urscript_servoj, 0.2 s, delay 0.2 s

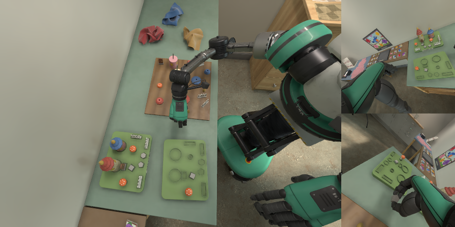R joints 52 50 -32 102 82 -79 -32, 526 -193 105, -1 -1 -100, 42 91 -1, 14, tips 16 31 124, 24 61 125, 7 59 126, -10 42 56, -22 42 51. L joints 100 47 -45 123 75 -115 62, 439 153 361, 0 0 -100, -100 0 0, 96, tips 15 12 123, 21 -106 124, 4 -106 125, -13 -107 122, -28 -104 102. Torso joints 187. Base. Camera 655 30 797, -12 -37 -92, -92 39 -3
servoj([0.9094, 0.8693, -0.5629, 1.7775, 1.4393, -1.3763, -0.5552]) # right
rq_move(217) # right
set_thumb([0.016, 0.031, 0.124]) # right
set_index([0.024, 0.061, 0.125]) # right
set_middle([0.007, 0.059, 0.126]) # right
set_ring([-0.010, 0.042, 0.056]) # right
set_little([-0.022, 0.042, 0.051]) # right
servoj([1.7392, 0.8242, -0.7917, 2.1483, 1.3095, -2.0029, 1.0894]) # left
rq_move(0) # left
set_thumb([0.015, 0.012, 0.123]) # left
set_index([0.021, -0.106, 0.124]) # left
set_middle([0.004, -0.106, 0.125]) # left
set_ring([-0.013, -0.107, 0.122]) # left
set_little([-0.028, -0.104, 0.102]) # left
set_torso([0.187])
set_base([0.000, 0.000, 0.0000])

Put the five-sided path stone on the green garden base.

servoj([1.0476, 0.6195, -0.7039, 1.6414, 1.4247, -1.4663, -0.7230]) # right
rq_move(255) # right
set_thumb([0.016, 0.040, 0.122]) # right
set_index([0.023, 0.057, 0.124]) # right
set_middle([0.006, 0.054, 0.123]) # right
set_ring([-0.011, 0.042, 0.056]) # right
set_little([-0.021, 0.041, 0.051]) # right
servoj([1.7382, 0.8252, -0.7908, 2.1482, 1.3102, -2.0019, 1.0891]) # left
